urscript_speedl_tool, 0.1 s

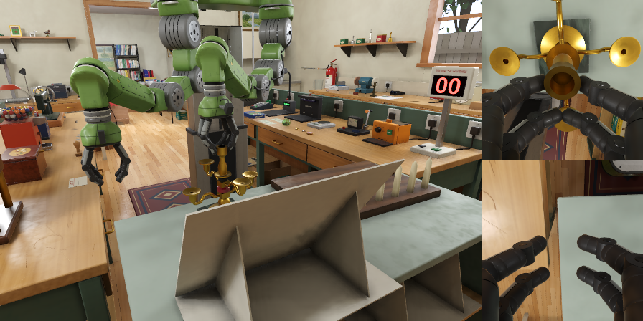R -357 291 722, 0 100 0, 89 0 45, 29, tips 18 -23 147, 18 22 147, -18 22 147, -18 -22 147. L -72 245 812, 1 100 0, -88 1 -48, 24, tips 18 19 146, 18 -21 146, -18 -7 142, -18 7 142. Base. Camera 1321, -1 33 94, 100 2 0

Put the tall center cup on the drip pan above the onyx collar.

speedl(in_tool([-0.003, -0.001, 0.002, 0.00, 0.00, 0.00]), a=5) # right
rq_move(195) # right
set_thumb([0.000, 0.000, 0.000]) # right
set_index([0.000, 0.000, 0.000]) # right
set_middle([0.000, 0.000, 0.000]) # right
set_ring([0.000, 0.000, 0.000]) # right
speedl(in_tool([0.000, 0.000, 0.000, 0.00, 0.00, 0.00]), a=5) # left
rq_move(192) # left
set_thumb([0.000, 0.042, 0.000]) # left
set_index([0.000, -0.036, 0.009]) # left
set_middle([0.000, -0.074, 0.017]) # left
set_ring([0.000, 0.074, 0.017]) # left
set_base([0.000, 0.000, 0.00])
